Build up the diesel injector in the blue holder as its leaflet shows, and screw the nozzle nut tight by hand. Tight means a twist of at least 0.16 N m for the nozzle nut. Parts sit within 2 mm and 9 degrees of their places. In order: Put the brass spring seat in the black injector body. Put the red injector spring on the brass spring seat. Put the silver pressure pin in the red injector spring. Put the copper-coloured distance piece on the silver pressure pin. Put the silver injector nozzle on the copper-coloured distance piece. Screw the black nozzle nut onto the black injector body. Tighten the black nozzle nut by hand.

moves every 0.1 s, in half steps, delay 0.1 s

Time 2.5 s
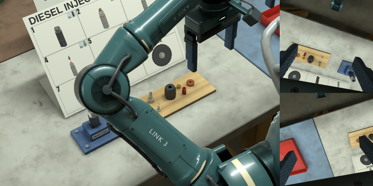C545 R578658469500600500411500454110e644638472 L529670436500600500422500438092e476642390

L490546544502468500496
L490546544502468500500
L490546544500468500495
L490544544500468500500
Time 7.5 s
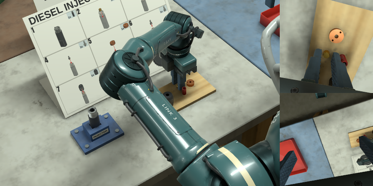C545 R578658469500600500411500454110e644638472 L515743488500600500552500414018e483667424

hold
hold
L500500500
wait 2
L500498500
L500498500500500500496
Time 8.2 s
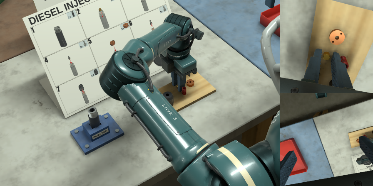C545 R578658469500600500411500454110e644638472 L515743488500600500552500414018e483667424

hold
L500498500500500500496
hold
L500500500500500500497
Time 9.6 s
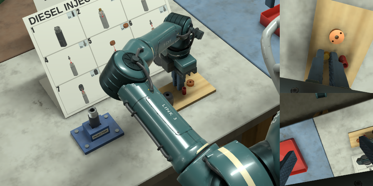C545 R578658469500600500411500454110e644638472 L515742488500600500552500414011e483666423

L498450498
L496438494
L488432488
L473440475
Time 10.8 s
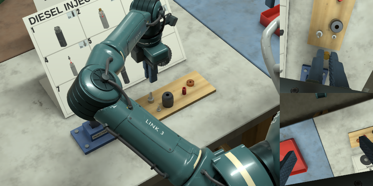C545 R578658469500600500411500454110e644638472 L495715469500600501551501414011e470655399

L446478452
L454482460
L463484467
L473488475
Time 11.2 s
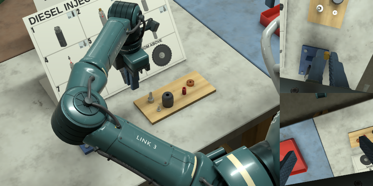C545 R578658469500600500411500454110e644638472 L483711459500600501552501414011e464656386

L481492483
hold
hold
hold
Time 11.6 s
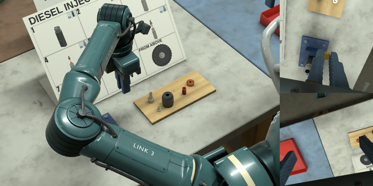C545 R578658469500600500411500454110e644638472 L479709455500600500552500414011e462657382

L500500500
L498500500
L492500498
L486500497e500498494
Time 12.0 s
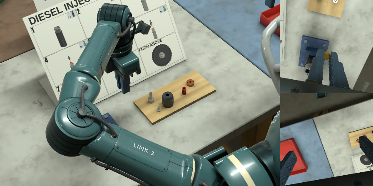C545 R578658469500600500411500454110e644638472 L479709455500600500552500414011e462657382

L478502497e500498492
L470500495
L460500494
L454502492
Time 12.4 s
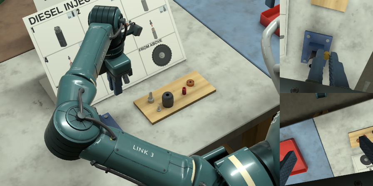C545 R578658469500600500411500454110e644638472 L473709454500600500552500414011e462657380

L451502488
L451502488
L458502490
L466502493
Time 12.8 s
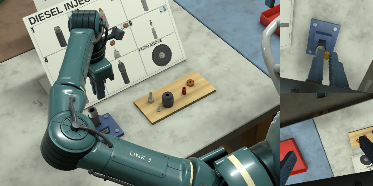C545 R578658469500600500411500454110e644638472 L462709452500600500552500414011e460660377

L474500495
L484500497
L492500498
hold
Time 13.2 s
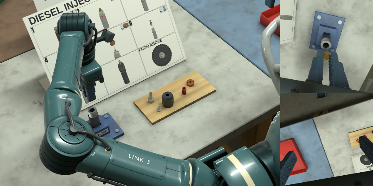C545 R578658469500600500411500454110e644638472 L457710451500600500552500414011e459662376

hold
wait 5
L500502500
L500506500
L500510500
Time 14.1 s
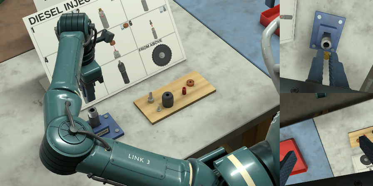C545 R578658469500600500411500454110e644638472 L457710451500600500552500414011e459662376

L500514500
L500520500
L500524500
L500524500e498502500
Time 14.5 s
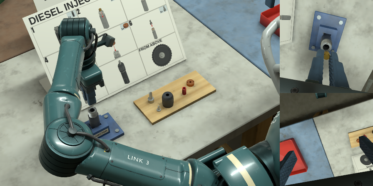C545 R578658469500600500411500454110e644638472 L457714451500600500552500414011e458663376

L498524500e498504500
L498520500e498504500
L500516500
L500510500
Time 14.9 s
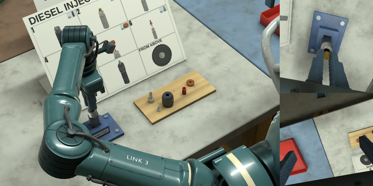C545 R578658469500600500411500454110e644638472 L457718451500600500552500414011e458664376

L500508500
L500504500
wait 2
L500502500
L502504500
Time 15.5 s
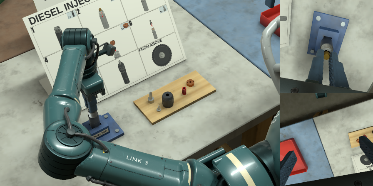C545 R578658469500600500411500454110e644638472 L457720451500600500552500414011e458664376

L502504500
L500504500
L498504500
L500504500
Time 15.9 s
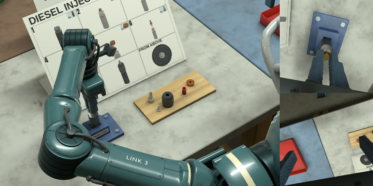C545 R578658469500600500411500454110e644638472 L457721451500600500552500414011e458665376

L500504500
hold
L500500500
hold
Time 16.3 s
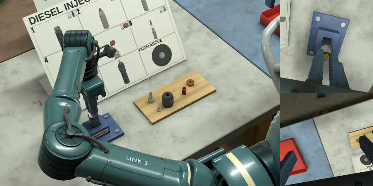C545 R578658469500600500411500454110e644638472 L457721451500600500552500414011e457665376

L500498500500500500507
hold
L500500500
hold
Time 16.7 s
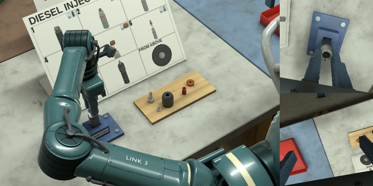C545 R578658469500600500411500454110e644638472 L457721451500600500552500414018e457665376

L500500500
L500494500
L500488500
L500480500
L500476498
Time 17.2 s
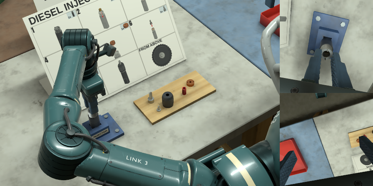C545 R578658469500600500411500454110e644638472 L457720451500600500552500414018e458665376

L502474500
L500474500
L500478500
L500484500
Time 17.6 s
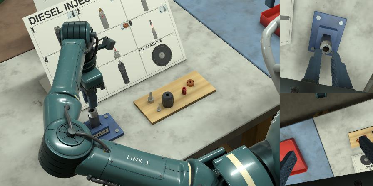C545 R578658469500600500411500454110e644638472 L457714450500600500552500414018e458663375

hold
L500498500
hold
hold
L508500506500500500503
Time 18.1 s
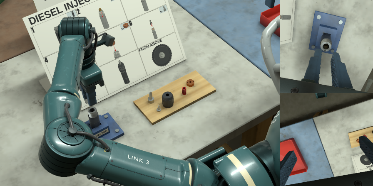C545 R578658469500600500411500454110e644638472 L457712450500600500552500414018e459662376

L518502511
L533504517
L545504520
L557504530e515482531
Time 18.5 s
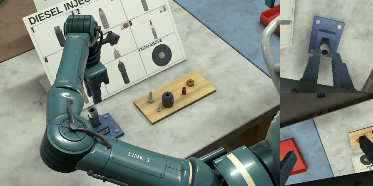C545 R578658469500600500411500454110e644638472 L461713453500600500552500414021e459662378

L570506537e520478541
L576506539e522482545
L574508539
L574508537
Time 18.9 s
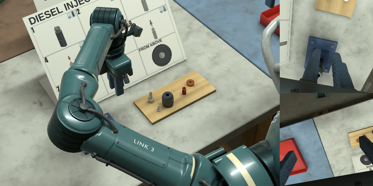C545 R578658469500600500411500454110e644638472 L478714461499600500552500414021e464657389

L575506535
L575506535
L573506535e534488549
L574506537e538488551
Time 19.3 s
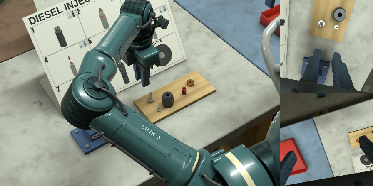C545 R578658469500600500411500454110e644638472 L492715468499600500552500414021e469656398

L572506539e538492551
L572510539e540498552
L570514537e542502550
L559534530e534510545
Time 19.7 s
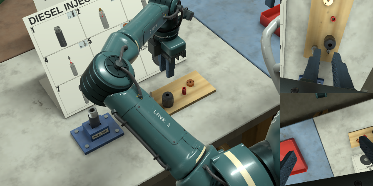C545 R578658469500600500411500454110e644638472 L509717477499600500552500414021e478654409

L545552522e523518537
L520558511
L504552502
L500540498
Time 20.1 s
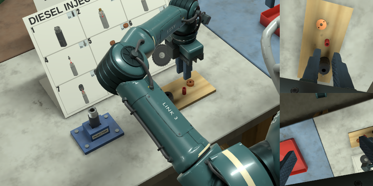C545 R578658469500600500411500454110e644638472 L519727482499600500552500414021e483657418

L500528500
L500514500
hold
hold
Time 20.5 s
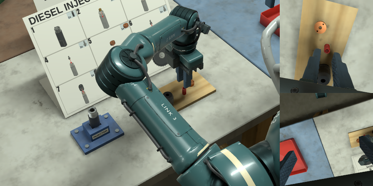C545 R578658469500600500411500454110e644638472 L519734482500600500552500414021e482660419

L500500500
hold
L500502500
L500504498
L500508498
L500512500
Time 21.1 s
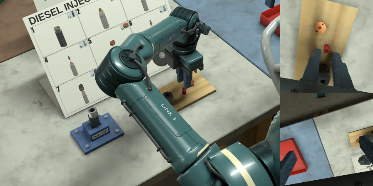C545 R578658469500600500411500454110e644638472 L519734482500600500552500414021e482660419

L500514500
L500516500
L500516500
L502516500
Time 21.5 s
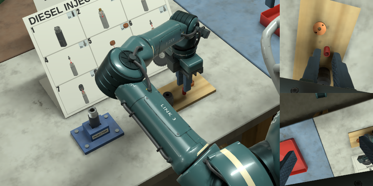C545 R578658469500600500411500454110e644638472 L518738482500600500552500414021e482662419

L502512500
L500508500
L500504498
hold
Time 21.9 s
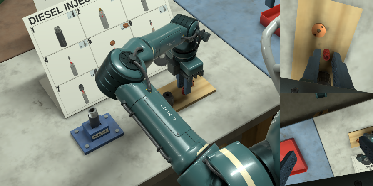C545 R578658469500600500411500454110e644638472 L519740482500600500552500414021e482663420

L500500500
L500500502500500500496
hold
hold
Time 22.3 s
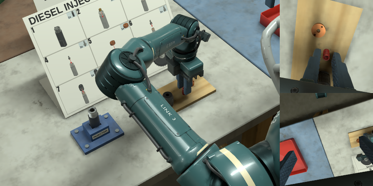C545 R578658469500600500411500454110e644638472 L519740482500600500552500414017e482663420

L500500500500500500496
hold
L500500500500500500497
hold
L500500500500500500497
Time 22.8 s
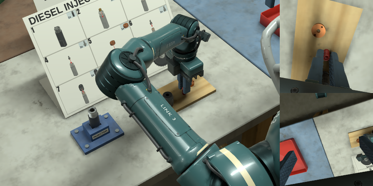C545 R578658469500600500411500454110e644638472 L519740482500600500552500414011e482663420

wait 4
L500490500
L500478500
L500462500
L500450498
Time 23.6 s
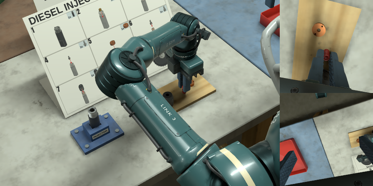C545 R578658469500600500411500454110e644638472 L519738482500600500552500414011e482662420

L500436498e505470486
L496428496e505466482
L480432491e495472474
L461444481
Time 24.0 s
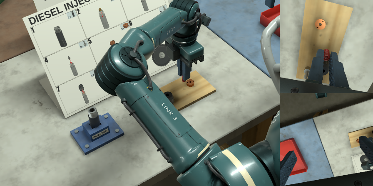C545 R578658469500600500411500454110e644638472 L518724481500600500552500414011e483656417

L445464474
L435480469
L431488467
L429488465
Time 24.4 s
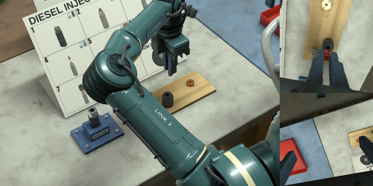C545 R578658469500600500411500454110e644638472 L507715476500600500552500414011e477654408

L429488465e468502451
L431488467e472502453
L433490467e474506455
L433492467e474510455
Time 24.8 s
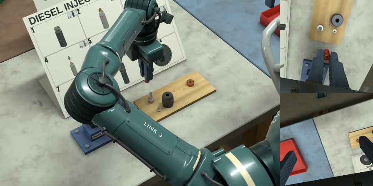C545 R578658469500600500411500454110e644638472 L491713468500600500552500414011e469655396

L431492467e476510457
L433490467
L433488467
L431488467
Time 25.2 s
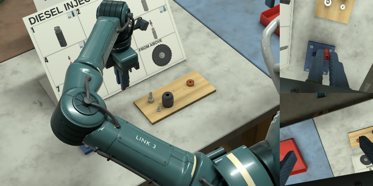C545 R578658469500600500411500454110e644638472 L476711460500600500552500414011e464657386

L431492467
L435498469
L451512476
L469528483e493510484
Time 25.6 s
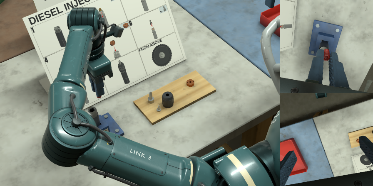C545 R578658469500600500411500454110e644638472 L461709453500600500551500414011e460661378

L486532493
L498524498
L502516500
L502510500
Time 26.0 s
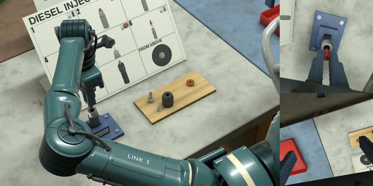C545 R578658469500600500411500454110e644638472 L457715451500600500552500414011e458663376

L500506500
hold
hold
hold
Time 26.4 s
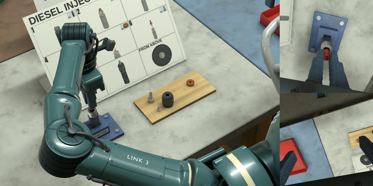C545 R578658469500600500411500454110e644638472 L457716451500600500552500414011e458663376

L500502500
L498504500
L498504500
L500504500
L502504500
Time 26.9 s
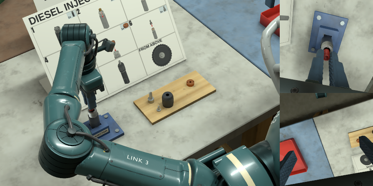C545 R578658469500600500411500454110e644638472 L457717451500600500552500414011e458664376

L500504498
L500506500
L500506500
L500506500
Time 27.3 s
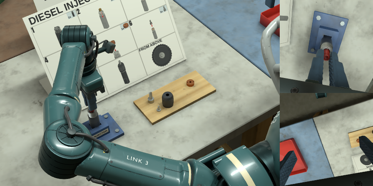C545 R578658469500600500411500454110e644638472 L457718451500600500552500414011e458664376

L500506500
L502508500
L500510500
L500508500
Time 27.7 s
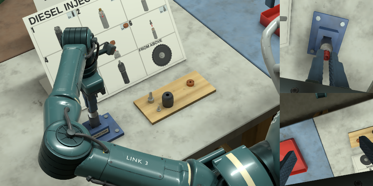C545 R578658469500600500411500454110e644638472 L457720451500600500552500414011e458665376

L500508498
hold
L498502500
hold
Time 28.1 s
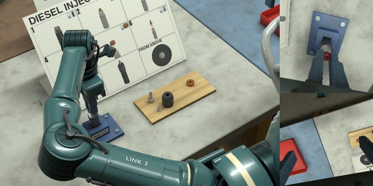C545 R578658469500600500411500454110e644638472 L457721450500600500552500414011e457665375

hold
L500500500500500500507
hold
hold
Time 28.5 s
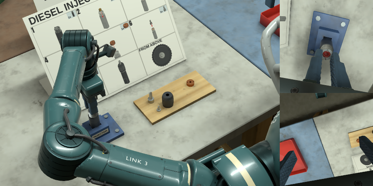C545 R578658469500600500411500454110e644638472 L457721451500600500552500414018e457665376

hold
L500498500
L500494500
L500488500
L500482500
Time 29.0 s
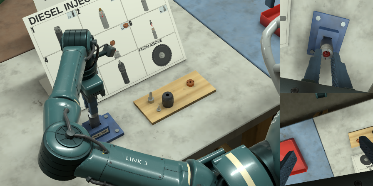C545 R578658469500600500411500454110e644638472 L457720451500600500552500414018e457665376

L500476500
L500472500
L500472498
L500480500
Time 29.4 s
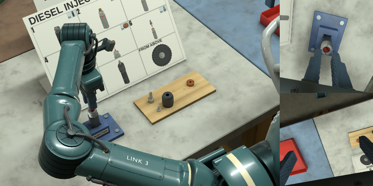C545 R578658469500600500411500454110e644638472 L457715450500600500552500414018e458664375

L500488500
L500494500
hold
hold
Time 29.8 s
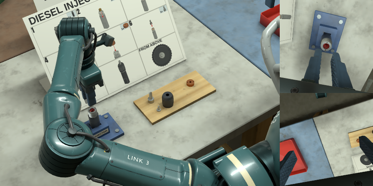C545 R578658469500600500411500454110e644638472 L457712450500600500552500414018e458663376

L508502506
L520502509500498500500
L535504513500494500500e506488512
L545506516500492500500e509486518
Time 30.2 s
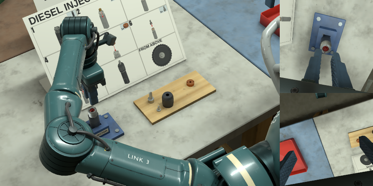C545 R578658469500600500411500454110e644638472 L459712451500600500552500415018e459662377

L557506520500490500500e511486524
L567506523500488500500e513486530
L569506527500488500500e515484533
L569508529500488498500e517486537
